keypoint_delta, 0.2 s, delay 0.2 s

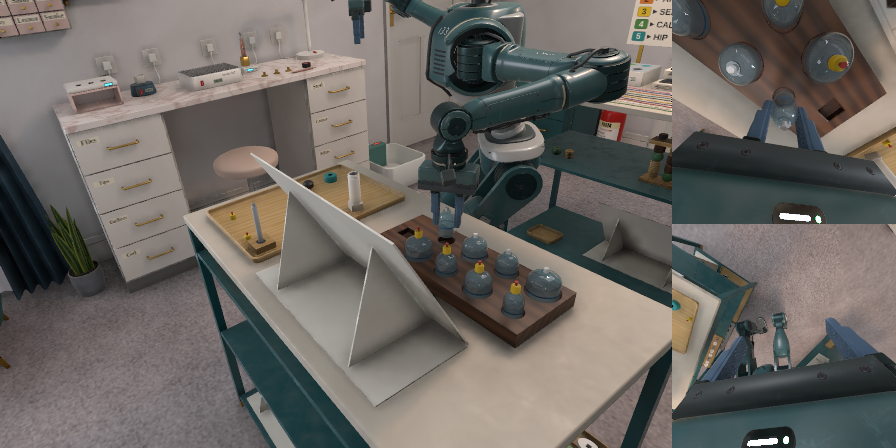R 61 221 1644, 0 100 0, 16 0 99, 110. L 189 476 808, 0 100 0, -90 0 44, 33. Base. Camera 558, -4 50 87, 100 9 0

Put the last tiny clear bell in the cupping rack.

R500500500 L500517500510500495490500505 B500500500
